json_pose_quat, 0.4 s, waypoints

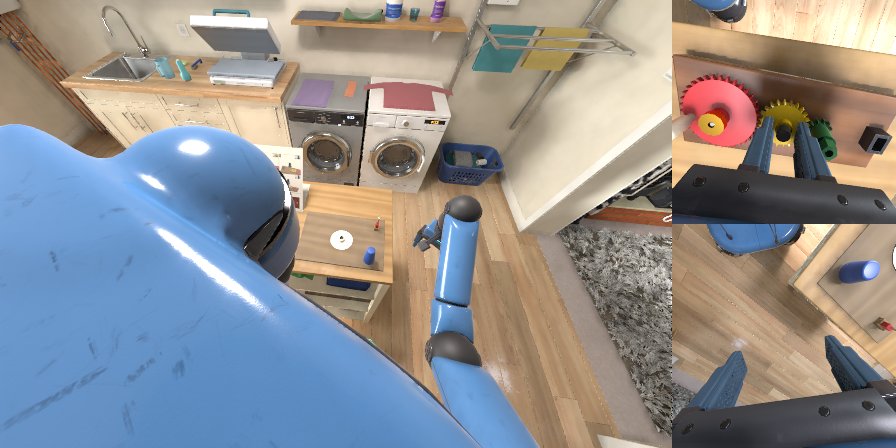R 525 93 238, 0 0 -100, 0 100 0, 94. L 125 681 57, 1 1 -100, -60 80 0, 27. Base. Camera 79 54 886, 38 42 -83, 74 -67 0
{"right": {"position": [0.525, 0.093, 0.238], "rotation": [0.001, 0.000, 1.000, 0.001], "gripper": 0.094}, "left": {"position": [0.125, 0.681, 0.057], "rotation": [0.006, -0.315, 0.949, 0.004], "gripper": 0.027}, "base": [0.000, 0.000, 0.000]}

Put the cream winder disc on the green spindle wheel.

{"right": {"position": [0.525, 0.092, 0.238], "rotation": [0.002, 0.000, 1.000, 0.001]}, "left": {"position": [0.124, 0.680, 0.058], "rotation": [0.007, -0.315, 0.949, 0.005]}}
